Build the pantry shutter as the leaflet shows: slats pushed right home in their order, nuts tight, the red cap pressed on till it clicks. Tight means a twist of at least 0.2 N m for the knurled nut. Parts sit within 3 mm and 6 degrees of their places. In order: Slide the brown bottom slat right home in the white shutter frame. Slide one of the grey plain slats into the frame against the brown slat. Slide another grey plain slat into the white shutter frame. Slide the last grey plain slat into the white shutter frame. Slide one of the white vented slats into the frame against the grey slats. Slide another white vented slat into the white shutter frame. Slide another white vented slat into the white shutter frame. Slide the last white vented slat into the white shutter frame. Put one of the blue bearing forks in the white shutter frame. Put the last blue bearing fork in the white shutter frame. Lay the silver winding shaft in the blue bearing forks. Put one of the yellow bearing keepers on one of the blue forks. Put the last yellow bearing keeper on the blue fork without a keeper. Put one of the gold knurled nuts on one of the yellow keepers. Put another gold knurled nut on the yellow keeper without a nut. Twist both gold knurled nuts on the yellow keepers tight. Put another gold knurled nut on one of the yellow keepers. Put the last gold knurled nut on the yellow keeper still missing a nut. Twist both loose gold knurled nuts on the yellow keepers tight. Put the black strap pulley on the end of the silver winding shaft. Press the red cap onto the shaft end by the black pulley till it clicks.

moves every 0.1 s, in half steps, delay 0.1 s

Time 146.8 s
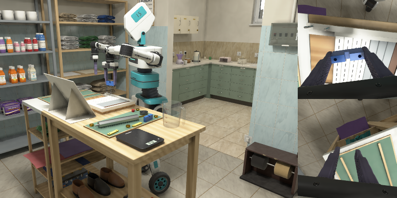C515 R377600839500600501525501403038e411549903 L424605751500600499585499447075e461533686

L470498590502526502500
L478500571502520502500
L484500552500514502500
L491498527500508502500
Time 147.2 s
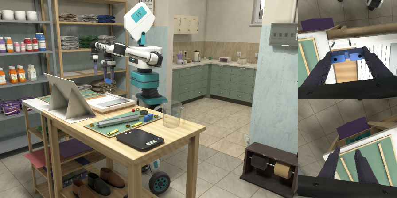C515 R377600839500600501525501403038e411549903 L418605771500600500573500431075e449534703

hold
L500500498502500500500
hold
L500502500
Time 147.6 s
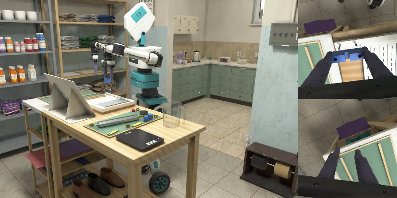C515 R377600839500600501525501403038e411549903 L416605774499600500570501429075e448534706

L500512500
L500524500
L502534500
L500540500
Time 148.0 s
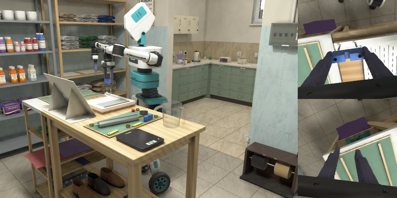C515 R377600839500600500525501403038e411549903 L416608774500600500570500429075e447535705

L500536500
L500526500
L500512498
hold
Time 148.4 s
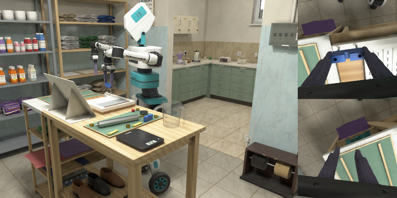C515 R377600839500600500525501403038e411549903 L416615774500600500570500429075e446539705

L500500500
hold
L500502500
L500514500
L500528500
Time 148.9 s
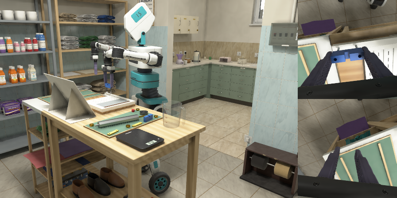C515 R377600839500600500525501403038e411549903 L416616774500600500570500429075e446540705

L500544500e495518505
L500552500e495518505
L500544502
L500530500500500500514
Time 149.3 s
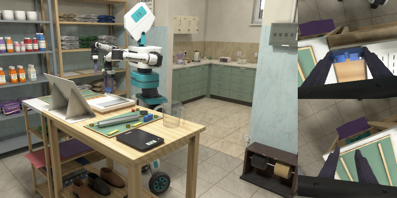C515 R377600839500600500525501403038e411549903 L417626774500600500570500429075e445543706

L500514500500500500509
L500504500
hold
hold
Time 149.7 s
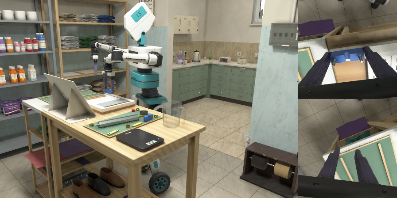C515 R377600839500600500525501403038e411549903 L417629774500600500570500429084e445545706

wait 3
L500484500
L500466500500502500500
L504446496500506500500
L507434487500510500500
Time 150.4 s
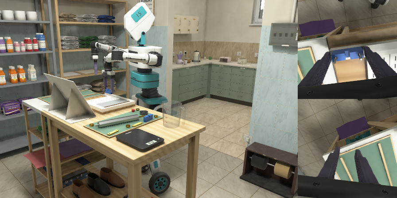C515 R377600839500600500525501403038e411549903 L417624774500600500569500428084e446542705

L520428467500516500500
L534430444500522500500
L545444424500524498500
L551458416498524498504e562480424
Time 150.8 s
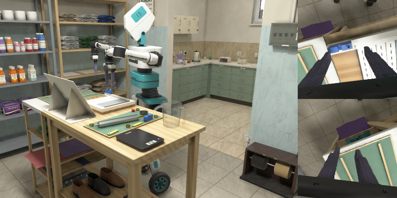C515 R377600839500600500525500403038e411549903 L422608765499600501559501419084e454536693

L554468411498524498500e572486423
L556478409500524498500e579498422
L558486407500524498500
L557490405498526498500
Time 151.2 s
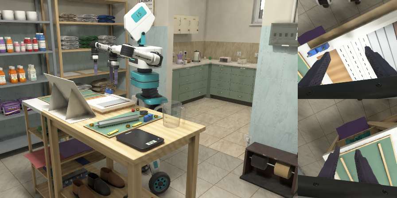C515 R377600839500600500525500403038e411549903 L434602745499600501544501410088e472535676

L557496405498526498500
L558500407500524498500
L557502405500524498500
L557506405498524498500
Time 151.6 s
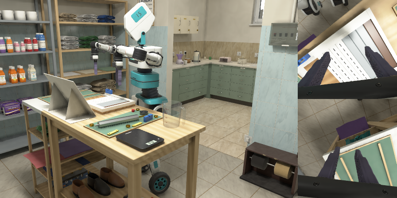C515 R377600839500600500525500403038e411549903 L444601728499600501528501404088e489539666

L557508405498526498500
L557512405498526498500
L556514407498524498500
L556516407498524498500
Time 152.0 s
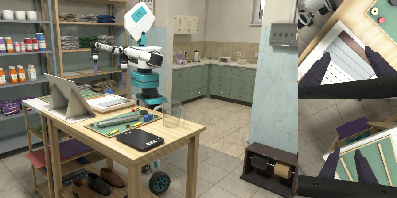C515 R377600839500600500525500403038e411549903 L457602707499600501509501400088e516546660

L555518405498524498500
L556520407498524498500
L556524407498524498500
L556526407498524498500
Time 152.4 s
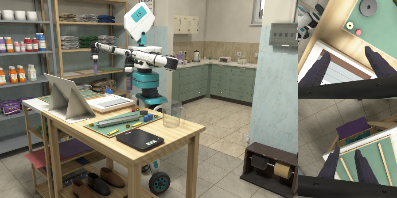C515 R377600839500600500525500403038e411549903 L469606687499600501491501400088e540552664

L556528409498526498500e568518534
Re498504500 L554530409498526500500e556518532
L554532409500524500500e546514529
L554532409498524500500e537510526
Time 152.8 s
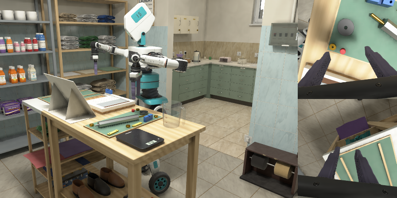C515 R377600839500600500525500403038e411550903 L481612667500600501472501404088e555556671

L554536409498524498500
L552536411498524498500
L549536416498524500500
L544532424498520500500
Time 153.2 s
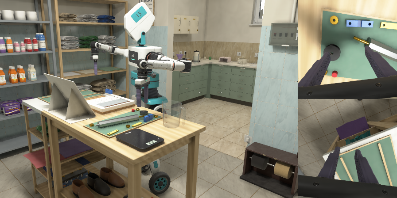C515 R377600839500600500525500403038e411550903 L494620645500600501452501412088e562557676

L535526439498516500500
L525520455498512498500
L513510474498506498500
L503502492498502500500
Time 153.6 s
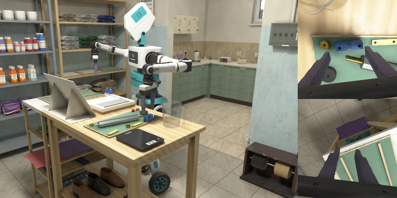C515 R377600839500600500525501403038e411550903 L501625634500600502443501418088e562557676

L500500500
hold
L500502500
L498512500498502500500
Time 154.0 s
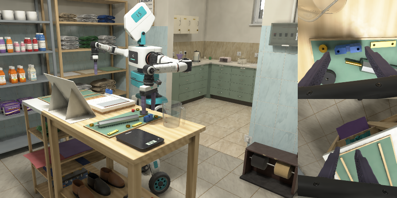C515 R377600839500600500525501403038e411550903 L501625633500600501443501418088e563557676

L496524498
L498538498500502500500e496506498
L500548500500502500500
L500542500
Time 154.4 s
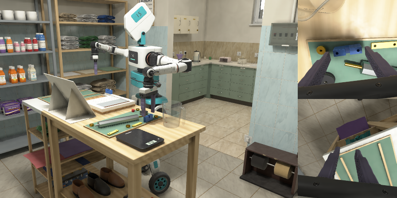C515 R377600839500600500525501403038e411549903 L501630633500600500441500419088e562557676

L500530500
L500516500
hold
hold
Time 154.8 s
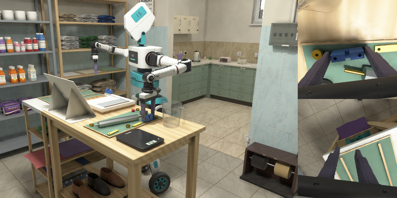C515 R377600839500600500525501403038e411549903 L501638633500600500441500419088e562557675

L500498500500500500480
hold
hold
hold
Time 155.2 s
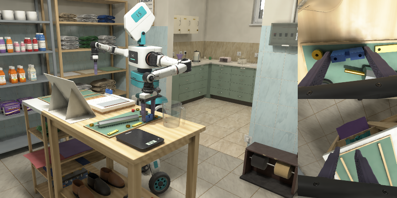C515 R377600839500600500525501403038e411549903 L501637633500600500441500419075e562557675

hold
hold
hold
L498500500500500500490
hold
L500500500
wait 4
